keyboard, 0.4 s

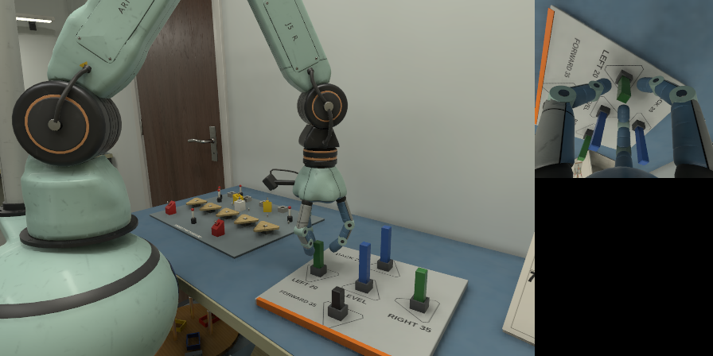R 83 272 602, -3 100 0, 65 2 76, 39, tips 0 -27 146, 24 14 147, -24 14 146. Base. Camera 348, -1 23 97, 100 4 0

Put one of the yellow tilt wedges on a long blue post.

> a5 r27 w20 z8 thumb 0 -2 0 index 2 0 0 middle -1 1 0
